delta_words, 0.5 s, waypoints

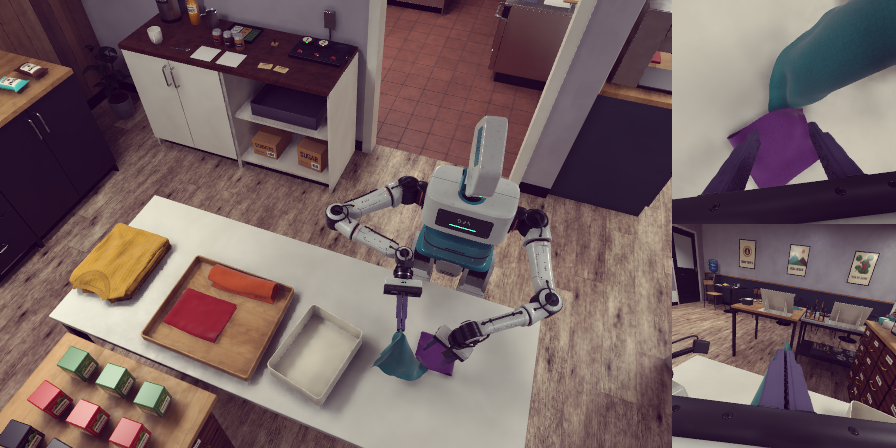R 208 1406 721, -11 18 -98, -99 1 11, 2. L 357 1633 724, -27 95 12, -75 -29 59, 72. Base. Camera 1721, 0 77 64, 100 1 0

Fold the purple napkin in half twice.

R right 0 close 1 L right 25 up 3 away 30 tipnear 7 cw 17 tipright 9 open 17 B500500500
